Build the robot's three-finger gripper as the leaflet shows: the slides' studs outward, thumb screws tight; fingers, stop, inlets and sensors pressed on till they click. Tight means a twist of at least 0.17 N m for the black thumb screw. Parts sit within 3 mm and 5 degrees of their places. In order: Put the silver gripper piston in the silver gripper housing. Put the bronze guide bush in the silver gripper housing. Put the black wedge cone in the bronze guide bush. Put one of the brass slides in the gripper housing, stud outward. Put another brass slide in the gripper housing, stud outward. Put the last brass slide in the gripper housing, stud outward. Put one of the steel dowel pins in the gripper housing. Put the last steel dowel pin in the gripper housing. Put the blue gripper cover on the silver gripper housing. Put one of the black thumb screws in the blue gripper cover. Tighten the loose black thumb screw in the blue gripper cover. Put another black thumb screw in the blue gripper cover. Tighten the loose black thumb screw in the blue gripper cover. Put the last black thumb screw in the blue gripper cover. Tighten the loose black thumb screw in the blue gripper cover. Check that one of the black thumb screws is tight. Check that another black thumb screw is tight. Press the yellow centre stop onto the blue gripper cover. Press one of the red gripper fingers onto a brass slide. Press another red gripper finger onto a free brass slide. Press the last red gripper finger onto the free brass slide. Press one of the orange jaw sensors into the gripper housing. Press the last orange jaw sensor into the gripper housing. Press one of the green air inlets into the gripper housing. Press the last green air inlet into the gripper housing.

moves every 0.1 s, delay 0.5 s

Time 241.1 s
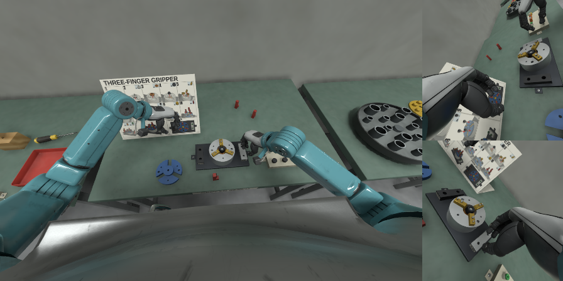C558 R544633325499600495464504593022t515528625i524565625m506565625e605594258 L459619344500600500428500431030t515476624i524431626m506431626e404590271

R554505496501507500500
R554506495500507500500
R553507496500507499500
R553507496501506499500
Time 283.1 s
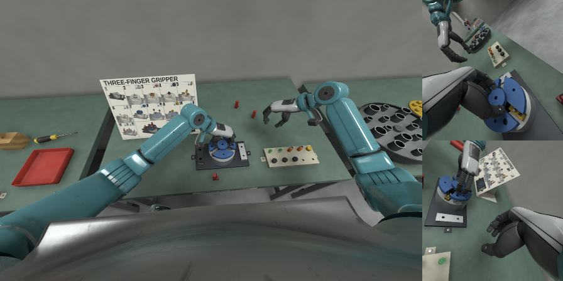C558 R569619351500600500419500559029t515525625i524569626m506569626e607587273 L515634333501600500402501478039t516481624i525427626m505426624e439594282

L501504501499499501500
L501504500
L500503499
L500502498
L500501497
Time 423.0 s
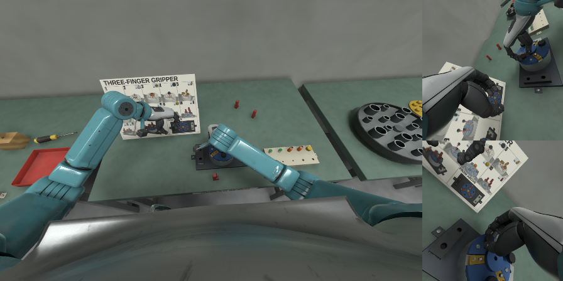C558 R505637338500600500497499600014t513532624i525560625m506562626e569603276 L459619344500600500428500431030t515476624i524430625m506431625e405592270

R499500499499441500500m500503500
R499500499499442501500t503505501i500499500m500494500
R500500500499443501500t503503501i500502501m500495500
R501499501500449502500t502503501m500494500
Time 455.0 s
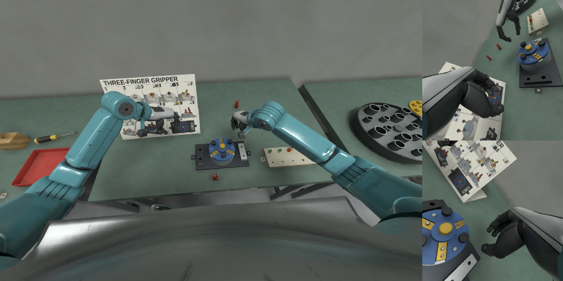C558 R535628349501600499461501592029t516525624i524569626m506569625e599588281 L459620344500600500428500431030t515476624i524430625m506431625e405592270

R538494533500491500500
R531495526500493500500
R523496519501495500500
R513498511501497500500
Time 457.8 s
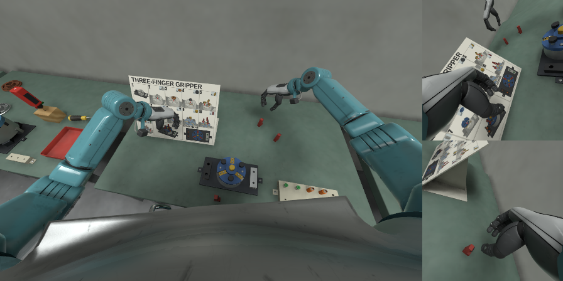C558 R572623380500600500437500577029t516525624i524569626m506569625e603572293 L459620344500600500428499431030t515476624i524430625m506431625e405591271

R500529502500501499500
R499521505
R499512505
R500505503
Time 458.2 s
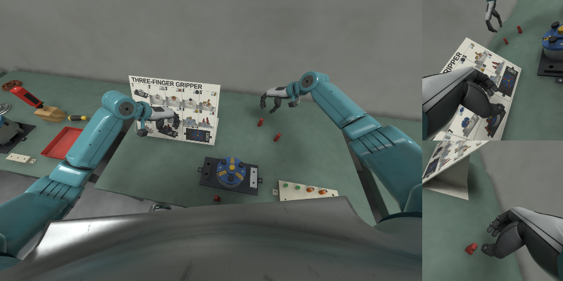C558 R573627379499600500437500578029t516525624i524569626m506569625e603574292 L459620344500600500428499431030t515476624i524430625m506431625e405591271

R500501501
R500501500
hold
hold
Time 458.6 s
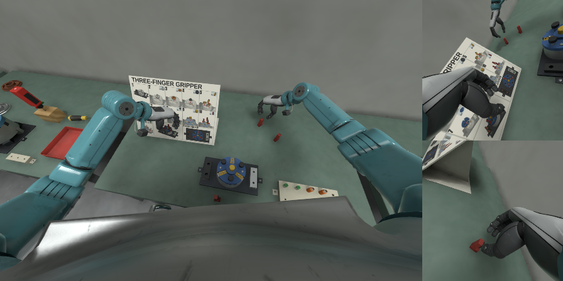C558 R573638380500600499438501579029t516525624i524569626m506569625e599577293 L459620344500600500428499431030t515476624i524430625m506431625e405591271

hold
R500507500500499501500
R500514500501497501500
R500518499
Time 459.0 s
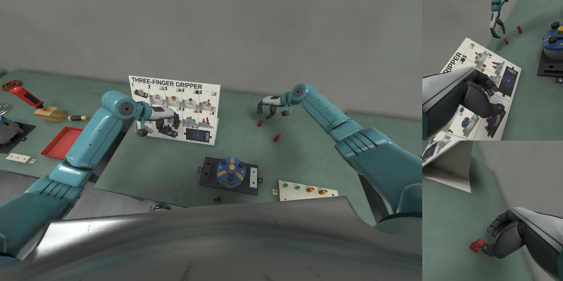C558 R573639380500600500438500579029t516525624i524569626m506569625e597577294 L459620344500600500428499431030t515476624i524430625m506431625e405591271

R500518500500498500500
R500517500
R500513501
R500508500
hold
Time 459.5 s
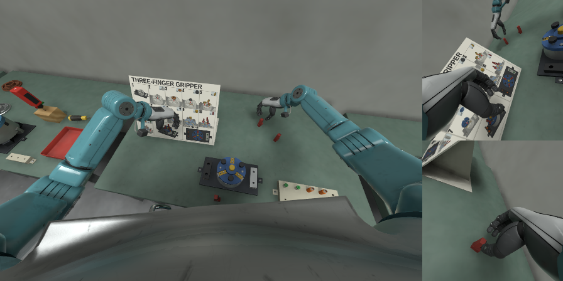C558 R573642380499600500437499578029t516525624i524569626m506569625e596578294 L459620344500600500428499431030t515476624i524430625m506431625e405591271

hold
Rt500503500i500496499m500498500
Rt500505500i500494499m500495500
Ri500494500
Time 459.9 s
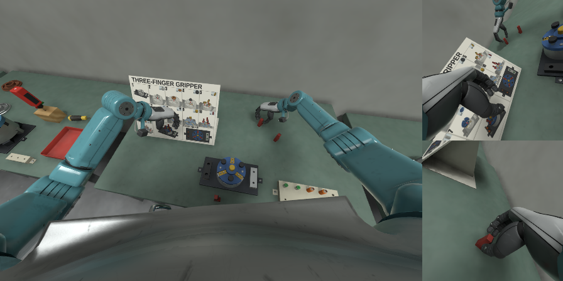C558 R573649380499600500436500577029t516525624i524569626m506569625e592579296 L459620344500600500428499431030t515476624i524430625m506431625e405591271

Rt499505500i500496500m500495500
Rt499504500i500496500m500495500
Rt500504500i500495500m500495500
Rt500504500i500495500m500495500
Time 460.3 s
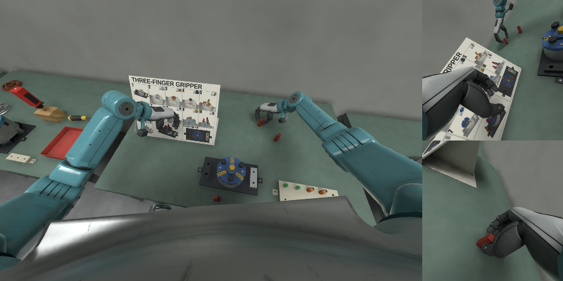C558 R572649380499600500436499577027t516526624i524567625m506568625e591580296 L459620344500600500428499431030t515476624i524430625m506431625e405591271

Rt500499500i500501500m500495500
Rt500503499i499498499m500499499
R500498500t501510497i499495498m500497498
R500495500t502517495i499492498m500495497
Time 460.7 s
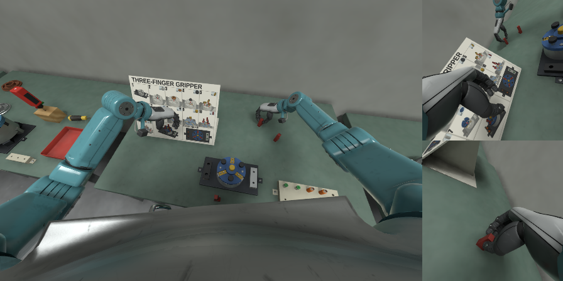C558 R573649380499600500436499577015t515531624i524561625m506562625e591580296 L459620344500600500428499431030t515476624i524430625m506431625e405591271

R500492500t501513496i499494498m500496498
R500490500m500495498
R500489500i499494498
R500490500i499493498
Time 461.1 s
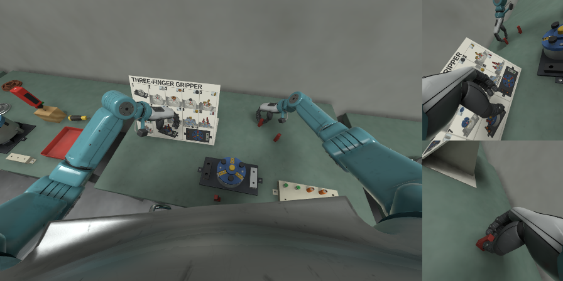C558 R573649380499600500436499577013t515531625i524560625m506559625e591580296 L459620344500600500428499431030t515476624i524430625m506431625e405591271

Ri499495499m499493497
R500498500
Rt501511497
Rt501512497i499494498
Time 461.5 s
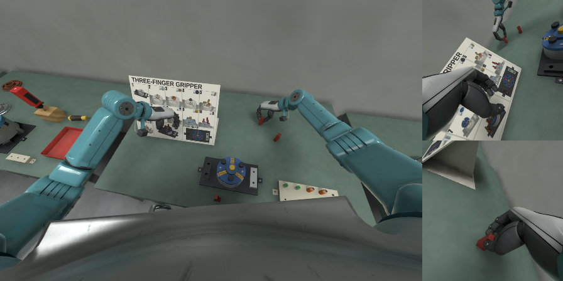C558 R573646380499600500436499577010t515534624i524559625m506559625e593579295 L459620344500600500428499431030t515476624i524430625m506431625e405591271

Rt501512496
R499497497500502500500t501513496
R498492492500504500500
R498484483500508500500t502514495i499493497
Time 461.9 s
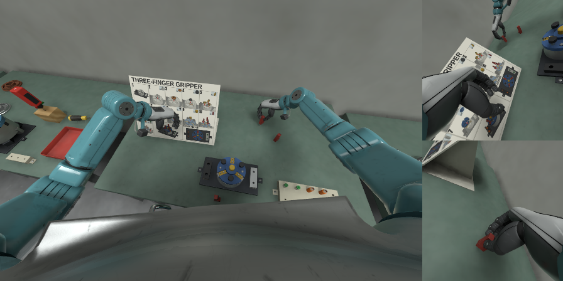C558 R573644380499600500436500577010t515534624i524558625m506559625e595579295 L459620344500600500428499431030t515476624i524430625m506431625e405591271

R496476472500512500500t502515495i498492497m500493497
R494470463500515500500t502516495i498491497
R493467460500517500500
R493466461500517501500
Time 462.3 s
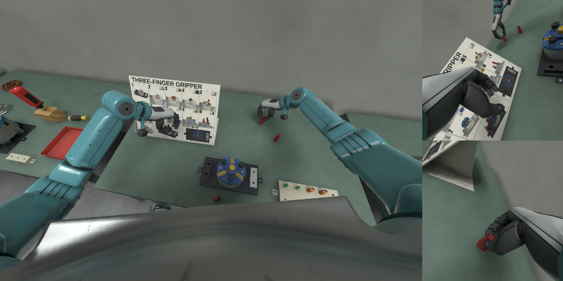C558 R572643379499600500437500578011t515533624i524559626m506559625e595579294 L459620344500600500428499431030t515476624i524430625m506431625e405591271

R494467463499516501500
R495472469499514501500
R496480478499511500500
R497489487499506500500
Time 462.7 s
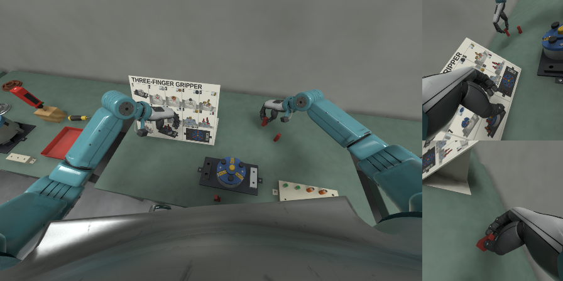C558 R570632367500600501452499588011t515534624i524559625m506559625e608579282 L459620344500600500428500431030t515476624i524430625m506431625e405591271

R499495495
hold
hold
B499501499
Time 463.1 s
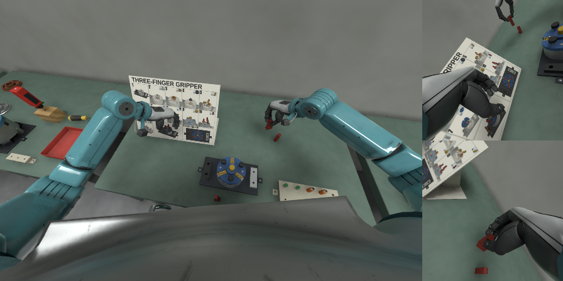C558 R568620353500600501473499596011t515534624i524559626m506559625e618575272 L459620344500600500428500431030t515476624i524430625m506431625e405591271

B494505489
B486512473
B478520456
B472525444
B469527439
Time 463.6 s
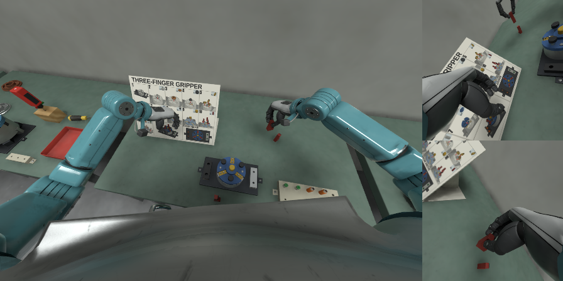C558 R568618351500600500476500597011t515534624i524559626m506559625e619575270 L459620344500600500428499431030t515476624i524430625m506431625e405591271

B471526443
B477521454
B485513470
B495505488
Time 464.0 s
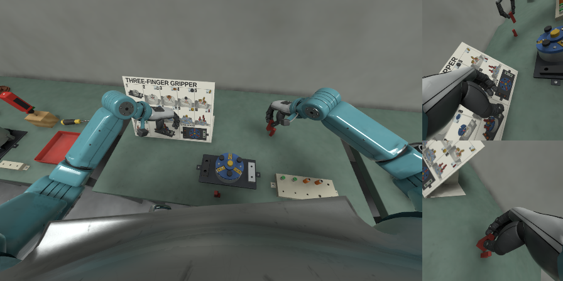C558 R567618350500600500476500597011t515534624i524559626m506559625e619575270 L459620344499600499428499431030t515476624i524430625m506431625e405591270

hold
hold
hold
hold
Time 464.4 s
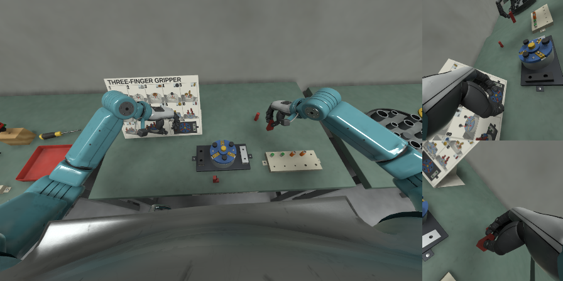C558 R568618351500600501476499597011t515534624i524559626m506559625e619575271 L459619345499600500428500431030t515476624i524430625m506431625e405591272

hold
hold
R499500500
R494498497499503500500
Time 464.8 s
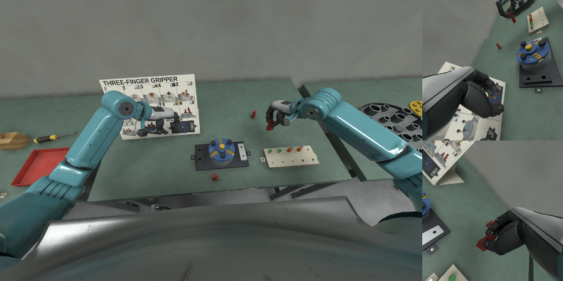C558 R568618350500600500476500597011t515534624i524559626m506559625e619575270 L459620344499600500428499431030t515476624i524430625m506431625e405591270

R488496494498506501500
R478494490497510501500
R470494487496514501500
R464496485496517502500
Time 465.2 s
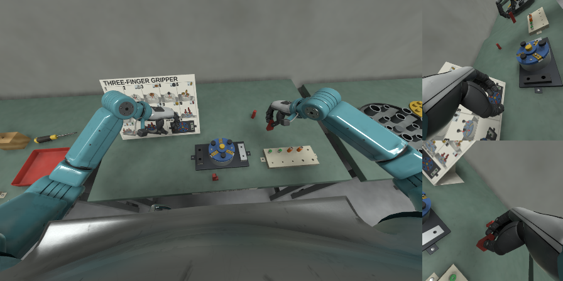C558 R568618351500600500476500597011t515534624i524559626m506559625e619575270 L459620344500600500428499431030t515476624i524430625m506431625e405591271

R461499484495518502500
R461502484495518501500
R461506484494518500500
R461509483494518500500
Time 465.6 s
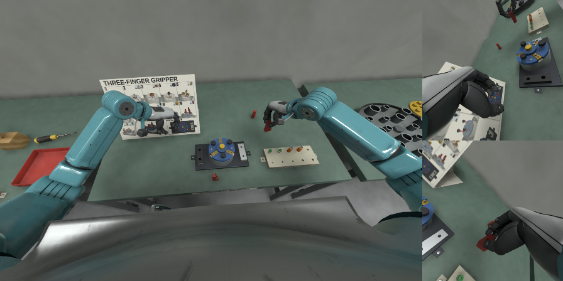C558 R562616348499600498484502599011t515534624i524559626m506559625e616577272 L459620344500600500428499431030t515476624i524430625m506431625e405591271

R461511483494517500500
R463513483494516500500
R467514485495515500500
R479516491496510500500
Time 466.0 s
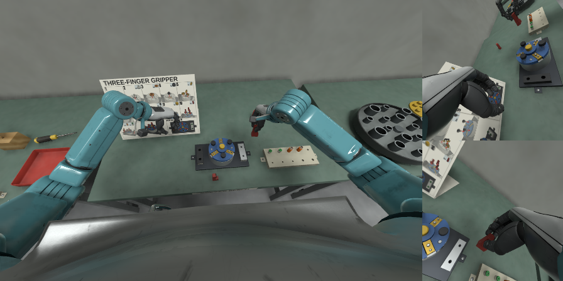C558 R547616342495600492509508599011t515534624i524559626m506559625e603587279 L459620344499600500428499431030t515476624i524430625m506431625e405591271

R490517496498504500500e492504497
R498513499
R500507500
R500503500
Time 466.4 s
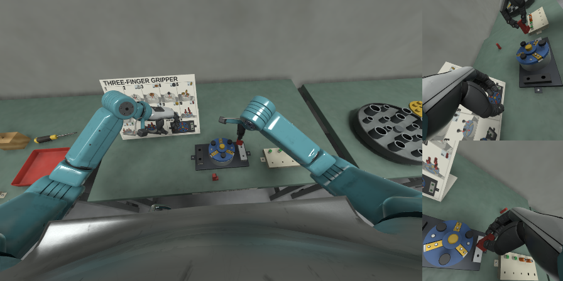C558 R530620334491598485534517593011t515534624i524559626m506559625e584595283 L459620344499600500428499431030t515476624i524430625m506431625e405591271

hold
Rt503515495i498490496
hold
hold
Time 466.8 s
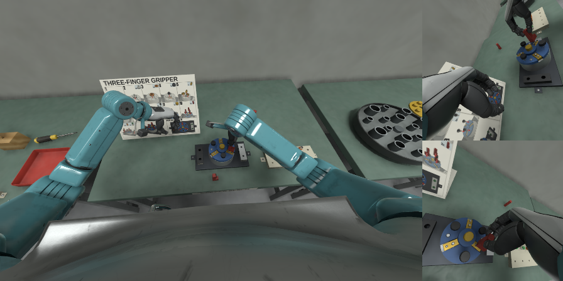C558 R524627332490598482542520588011t515534624i524559626m506559625e578597282 L459620344500600500428499431030t515476624i524430625m506431625e405591271

R500503501500502500500
R501505501
R501505500500502500500
R500504499
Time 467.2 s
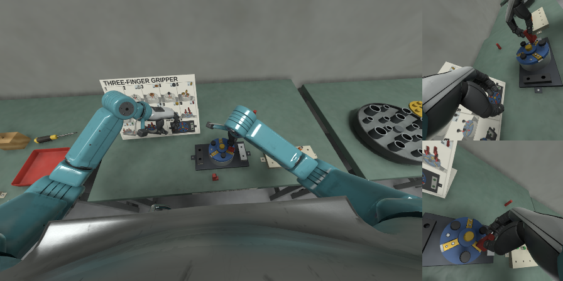C558 R524627332490598482542520589011t515534624i524559626m506559625e578597282 L459620344500600500428499431030t515476624i524430625m506431625e405591271

R499503498
R498501496
R498500495
R498501495501500500500
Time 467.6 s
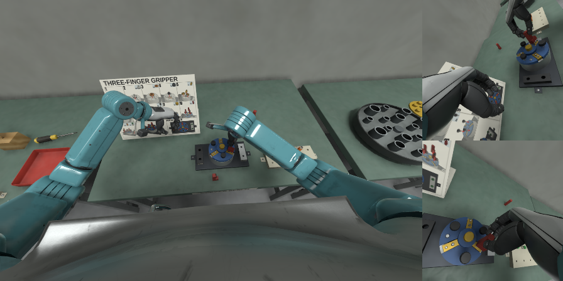C558 R524628332490598483543520588010t515534624i523559625m506559625e578598282 L459620344500600500428499431030t515476624i524430625m506431625e405591271

R497501495506500497500
R497500495511500495500
R497500494513499494500
R498502495513500494500
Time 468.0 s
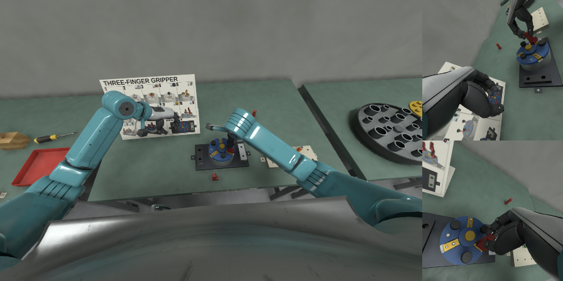C558 R524630331489598483544520587010t515533624i523559625m506559625e578598281 L459620344500600500428499431030t515476624i524430625m506431625e405591271

R498502497508500496500
R499501499503500498500
hold
hold
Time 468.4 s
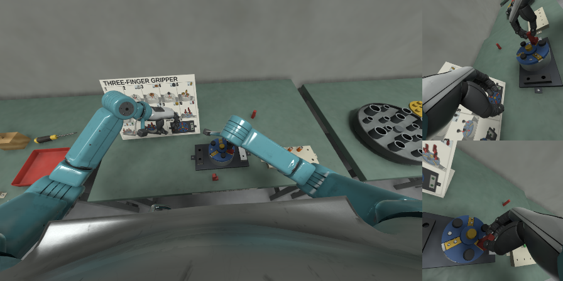C558 R523630330493599491545511589010t515533624i523559625m506559625e578599279 L459620344500600500428499431030t515476624i524430625m506431625e405591271

hold
R500502501t502517494i499490496m500493497
R500504501t502518494
R500505500
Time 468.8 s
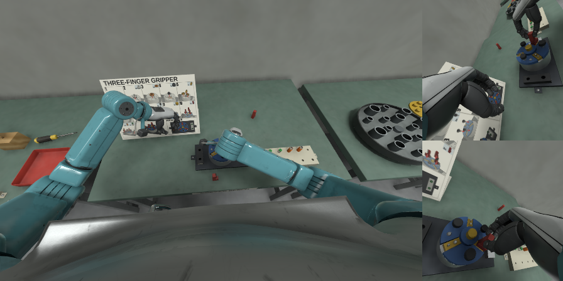C558 R523630329500600503545497589010t515533624i523559625m506559625e578600278 L459620344500600500428499431030t515476624i524430625m506431625e405591271

R501506500m500492497
hold
R500505500
hold
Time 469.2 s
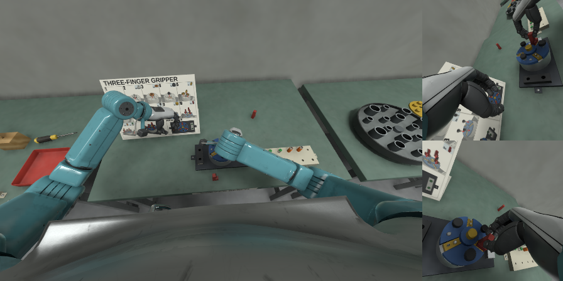C558 R523631329500600503545497589010t515533624i524559625m506559625e578600278 L459620344500600500428499431030t515476624i524430625m506431625e405591271

hold
R500503500t502513496i498492498m499495498
R500501500t502510497i498494498m499497498
Rt502507498i498495498m500498499
R500501500t501505499i499496499
R500499500t501505499i499497499m500499500
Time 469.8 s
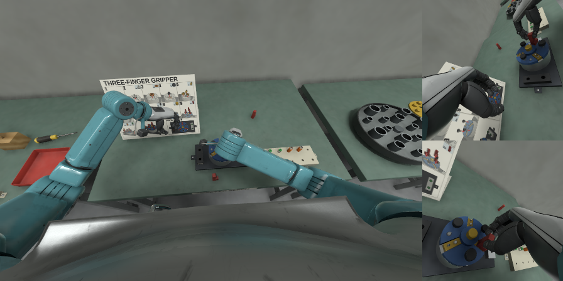C558 R523631329500600504545497589010t515533624i525558625m507558625e578600278 L459620344500600500428500431030t515476624i524430625m506431625e405591271

R500497500t501504499
R500495500t501504499i499498499m500499500
R500492500t501503499
R500490500e501497506
R500491500i500498500m500499500
